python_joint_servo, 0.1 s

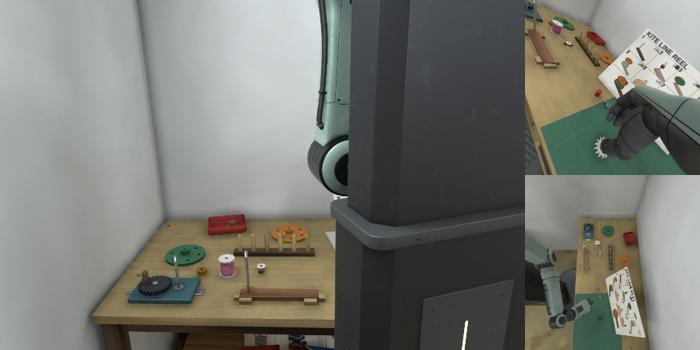R joints 96 -11 95 36 -95 -105, 167 -256 844, 1 1 -100, 99 14 1, 37, tips 19 28 149, 31 84 150, 8 84 150, -13 48 80. Torso joints 834. Base. Camera -502 328 1321, 93 -24 -29, -26 -96 -5
arm.servo_j([1.684, -0.190, 1.666, 0.630, -1.655, -1.831])
arm.gripper.move(0.037)
arm.move_thumb(0.019, 0.028, 0.149)
arm.move_index(0.031, 0.084, 0.150)
arm.move_middle(0.008, 0.084, 0.150)
arm.move_ring(-0.013, 0.048, 0.080)
torso.move(0.834)
base.move(0.000, 0.000, 0.000)

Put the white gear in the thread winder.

arm.servo_j([1.686, -0.184, 1.616, 0.623, -1.604, -1.851])
